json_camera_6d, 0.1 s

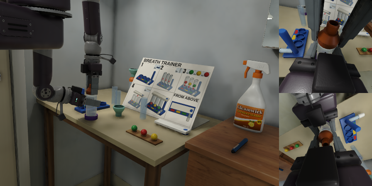R -207 -11 935, -8 97 23, -54 -23 81, 47. L -202 39 955, 72 21 67, 63 21 -75, 50. Base. Camera 344, 7 -97 -23
{"right": {"position": [-0.207, -0.011, 0.935], "rotation": [-0.837, 0.062, -0.544, -0.542, -0.231, 0.808], "gripper": 0.047}, "left": {"position": [-0.202, 0.039, 0.955], "rotation": [0.297, -0.955, -0.022, 0.631, 0.214, -0.745], "gripper": 0.050}, "base": [0.000, 0.000, 0.000]}

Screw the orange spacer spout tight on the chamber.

{"right": {"position": [-0.207, -0.011, 0.935], "rotation": [-0.996, -0.057, -0.074, -0.059, -0.229, 0.972], "gripper": 0.037}, "left": {"position": [-0.202, 0.039, 0.956], "rotation": [0.301, -0.953, -0.022, 0.632, 0.217, -0.744], "gripper": 0.041}, "base": [0.000, 0.000, 0.000]}
